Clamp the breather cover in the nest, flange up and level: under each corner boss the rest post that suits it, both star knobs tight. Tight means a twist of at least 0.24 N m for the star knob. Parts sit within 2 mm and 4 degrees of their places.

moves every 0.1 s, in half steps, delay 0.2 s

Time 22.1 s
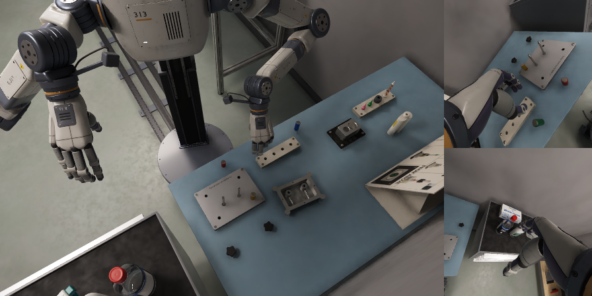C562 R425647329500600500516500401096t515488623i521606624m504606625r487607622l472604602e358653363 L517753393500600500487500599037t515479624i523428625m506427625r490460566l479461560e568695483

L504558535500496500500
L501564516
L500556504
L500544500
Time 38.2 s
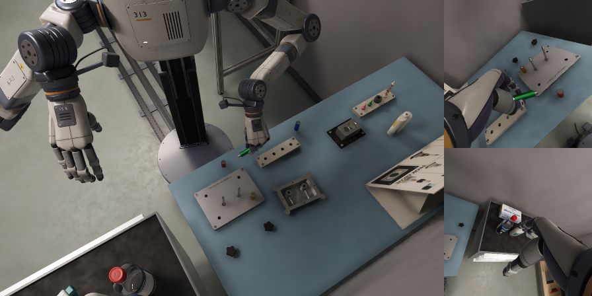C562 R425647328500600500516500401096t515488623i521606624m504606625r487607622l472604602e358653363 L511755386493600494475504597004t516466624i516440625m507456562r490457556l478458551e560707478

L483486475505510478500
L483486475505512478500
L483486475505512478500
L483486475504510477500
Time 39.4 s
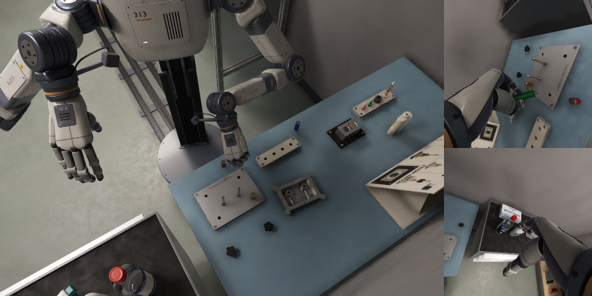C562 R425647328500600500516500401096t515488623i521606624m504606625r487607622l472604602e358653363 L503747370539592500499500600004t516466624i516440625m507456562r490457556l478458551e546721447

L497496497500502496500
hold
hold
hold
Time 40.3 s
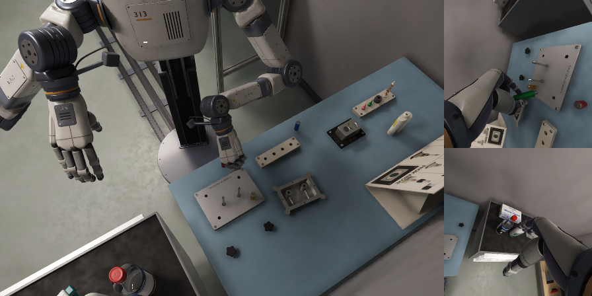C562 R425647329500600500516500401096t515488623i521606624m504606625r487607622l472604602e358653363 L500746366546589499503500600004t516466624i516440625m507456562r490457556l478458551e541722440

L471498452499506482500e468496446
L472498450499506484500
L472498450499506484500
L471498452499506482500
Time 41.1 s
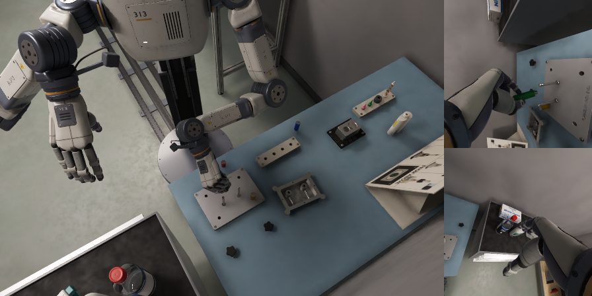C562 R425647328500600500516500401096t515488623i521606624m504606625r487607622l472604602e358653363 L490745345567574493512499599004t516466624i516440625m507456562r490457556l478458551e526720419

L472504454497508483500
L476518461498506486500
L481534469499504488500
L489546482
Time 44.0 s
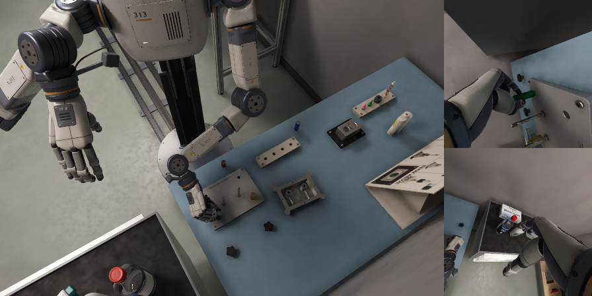C562 R425647328500600500516500401096t515488623i521606624m504606625r487607622l472604602e358653363 L483771331578561487518498598004t516466624i516440625m507456562r490457556l478458551e511721414

hold
Lt501493498i501506498
Lt500501500i500501500
Lt500502500i500498500
Lt500503500i500497500
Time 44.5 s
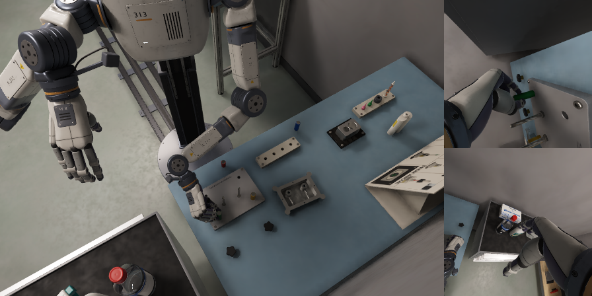C562 R425647328500600500516500401096t515488623i521606624m504606625r487607622l472604602e358653363 L483771331578561487518498598005t516467624i516439625m507456562r490457556l478458551e511721414

hold
hold
Lt500506500i500495500m500501504r500500503l501501503
Lt499506500i499495500m500502507r500501504
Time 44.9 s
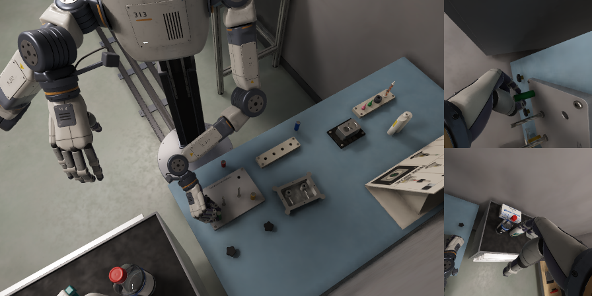C562 R425647328500600500516500401096t515488623i521606624m504606625r487607622l472604602e358653363 L483771331578561487518498598009t516469624i516436625m507456562r490457556l478458551e511721414

Lt499506500m500502508r500502507l501502506
Li499498500m499500506
Lm499498504r500500503l500500503
Lm500499504r500500502l500500502
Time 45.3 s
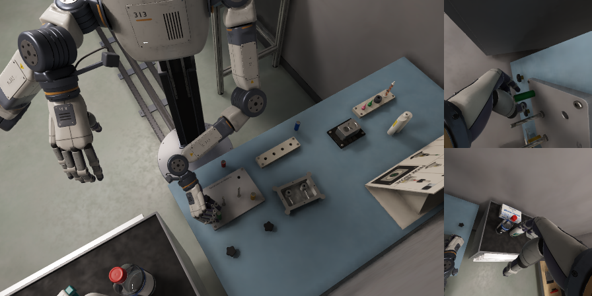C562 R425647328500600500516500401096t515488623i521606624m504606625r487607622l472604602e358653363 L483771331578561487518498598017t515476624i515431625m507458570r490459562l479461556e511721414

Lm500500502r500500502l500500502
Lm500500502
Lr500500502
L499492502l500500501
L499480502
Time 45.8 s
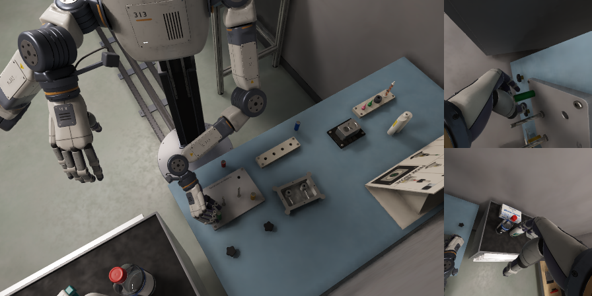C562 R425647328500600500516500401096t515488623i521606624m504606625r487607622l472604602e358653363 L483771331578561487518498598018t515476624i515430625m506457574r490459565l478461559e511721414

L500462500
L500446500e518490490
L502438501
L500436500500500500500
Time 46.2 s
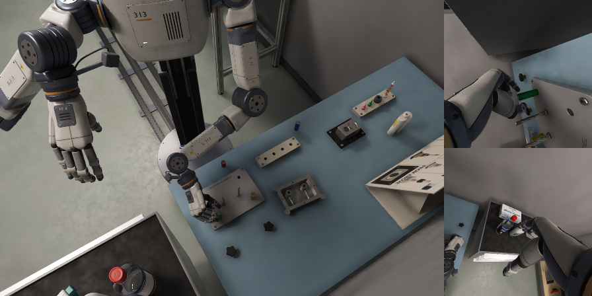C562 R425647328500600500516500401096t515488623i521606624m504606625r487607622l472604602e358653363 L482765331578562487518498598018t515476624i515430625m506457574r490459566l478461560e513720413

L499442506500498504500
L502448519502496510500
L506462531503492517500
L504480539503490521500
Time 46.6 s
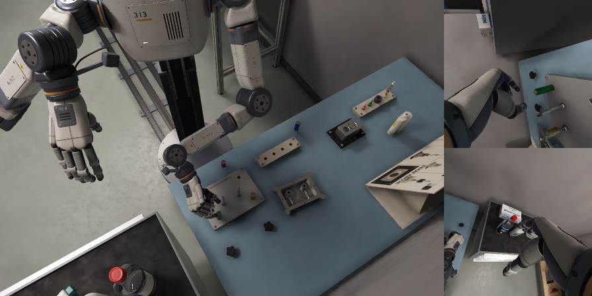C562 R425647328500600500516500401096t515488623i521606624m504606625r487607622l472604602e358653363 L483752332576563488517499599018t515476624i515430625m506457574r490459566l478461560e517719413

L504494544503490523500e521510527
L506498545502490525500
L506500545502488525500
L506502545502488525500
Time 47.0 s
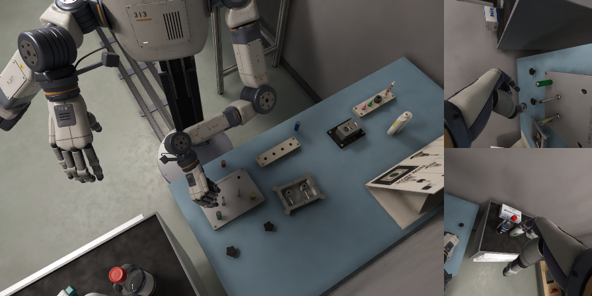C562 R425647328500600500516500401096t515488623i521606624m504606625r487607622l472604602e358653363 L483749341566575493511499599018t515476624i515430625m506457574r490459566l478461560e521721418

L507502547502490525500
L507500547500490524500
L507498547500490524500
L508498545500488524500
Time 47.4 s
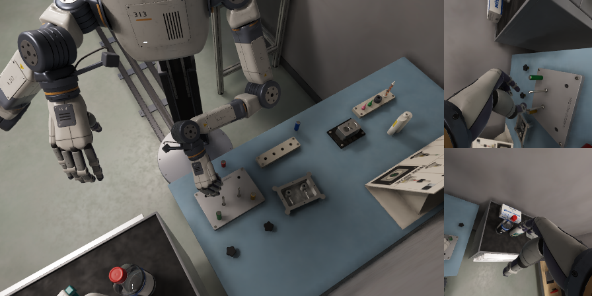C562 R425647328500600500516500401096t515488623i521606624m504606625r487607622l472604602e358653363 L484749351551586498504500600018t515476624i515430625m506457574r490459566l478461560e525724427

L509500548500488524500
L507502547500490524500
L507502547499490526500e527506552
L507502547497490525500
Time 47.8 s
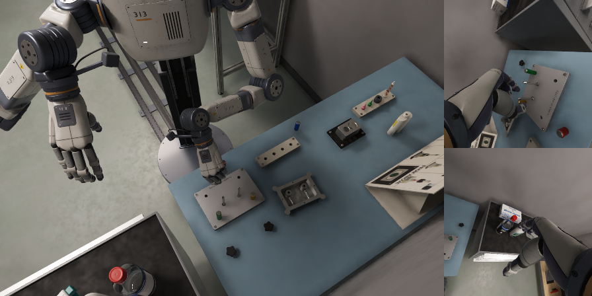C562 R425647328500600500516500401096t515488623i521606624m504606625r487607622l472604602e358653363 L485749361535594501496500600018t515476624i515430625m506457574r490459566l478461560e529727438

L510506551497490525500
L510516551498490523500
L510526551496490523500
L510534551497490521500
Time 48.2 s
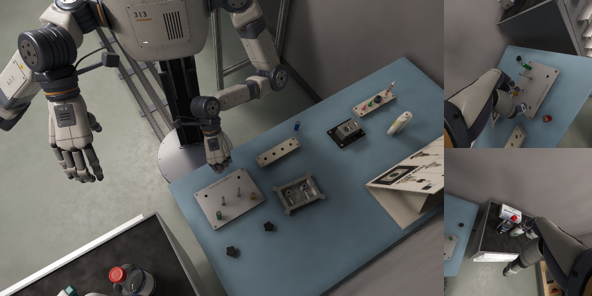C562 R425647328500600500516500401096t515488623i521606624m504606625r487607622l472604602e358653363 L486751371517599501488500599018t515476624i515430625m506457574r490459566l478461560e535727451

L511542544497492516500
L509552533499494513500
L508556521498496508500
L505550509e508494521
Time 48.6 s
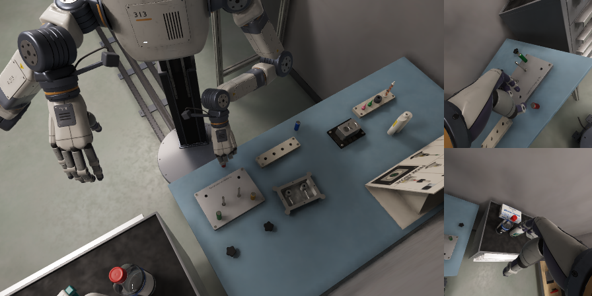C562 R425647329500600500516500401096t515488623i521606624m504606625r487607622l472604602e358653363 L487758381503600500482501598018t515476624i515430625m506457574r490459566l478461560e539726466

L501540503
L500530500
L500518500
hold
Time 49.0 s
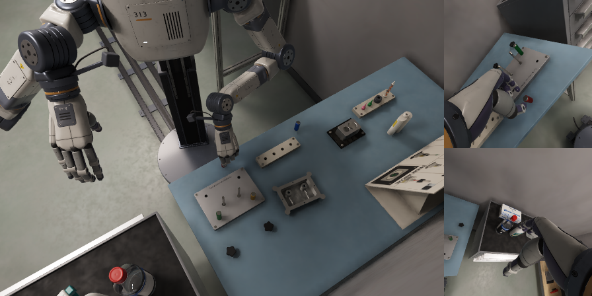C562 R425647328500600500516500401096t515488623i521606624m504606625r487607622l472604602e358653363 L488768383501600500481501598018t515476624i515430625m506457574r490459566l478461560e540725469

hold
hold
L500508500
L500516500
L500520500t500495499i501504499m500500499r500500499l501500499
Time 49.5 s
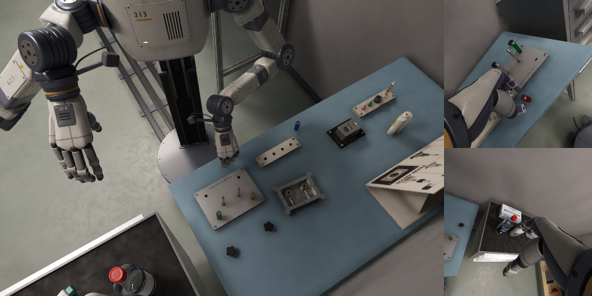C562 R425647328500600500516500401096t515488623i521606624m504606625r487607622l472604602e358653363 L488770383501600499481501598018t515476624i515430625m506457574r490459566l478461560e540725469

L501520498t499498500i500502500m500500501r500501500l501500500
L498518499t500497500i501503500m500500499
L498516499t501493499i501507499m500500498r500500498l500500498
L500512500t500499500i500501500m500499500r500499500l500501500
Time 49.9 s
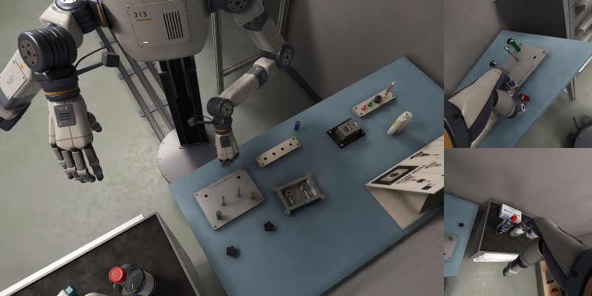C562 R425647328500600500516500401096t515488623i521606624m504606625r487607622l472604602e358653363 L488774383501600500481501598015t515474624i515432625m506457574r490460566l479461559e539725470

Lt500495499i500505499m500500499r500500499l500500499
L500502500t500504501i499496501m500500502r500500501l500500501
Ll500500501
Lt500501500i500499500m500500501l500500501
